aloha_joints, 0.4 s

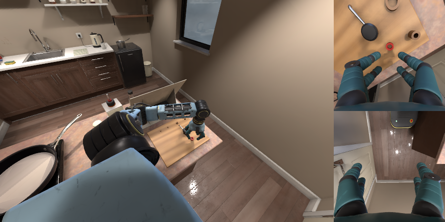R joints -31 146 32 94 -44 76 120, 485 -241 1284, 0 0 -100, 0 100 0, 112, tips 19 -66 131, 19 66 131, -19 66 131, -19 -66 131. L joints 21 51 -31 105 55 -96 171, 433 300 996, -1 -1 -100, 77 -64 0, 35, tips 19 26 131, 19 -26 131, -19 -25 131, -19 25 131. Torso joints 878. Base. Head 58 45. Camera 97 69 1581, 37 60 -71, 85 -53 0
[0.374, 0.886, -0.537, 1.834, 0.958, -1.673, 2.989, 0.32, 0.019, 0.026, 0.131, 0.019, -0.026, 0.131, -0.019, -0.025, 0.131, -0.019, 0.025, 0.131, -0.538, 2.557, 0.565, 1.649, -0.767, 1.334, 2.098, 1.00, 0.019, -0.066, 0.131, 0.019, 0.066, 0.131, -0.019, 0.066, 0.131, -0.019, -0.066, 0.131, 0.878, 0.000, 0.000, 0.000, 1.011, 0.784]

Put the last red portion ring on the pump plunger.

[0.361, 0.854, -0.566, 1.783, 0.908, -1.622, 2.979, 0.31, 0.019, 0.025, 0.131, 0.019, -0.026, 0.131, -0.019, -0.025, 0.131, -0.019, 0.025, 0.131, -0.538, 2.556, 0.565, 1.648, -0.767, 1.335, 2.098, 1.00, 0.019, -0.066, 0.131, 0.019, 0.066, 0.131, -0.019, 0.066, 0.131, -0.019, -0.066, 0.131, 0.878, 0.000, 0.000, 0.000, 1.009, 0.784]
